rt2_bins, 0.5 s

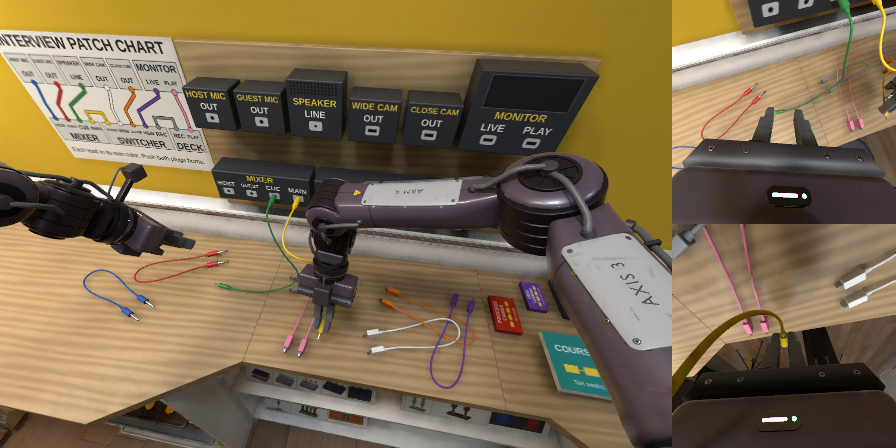R 432 14 82, -38 14 -92, -34 -94 0, 10. L 550 294 227, 47 -33 -82, -57 -82 0, 28. Base. Head -2 44. Camera 138 -1 660, 72 -3 -70, -4 -100 0

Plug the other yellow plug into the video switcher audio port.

0 135 119 145 134 134 62 255 128 128 128 128 128 128 190 128 128 128 128 128
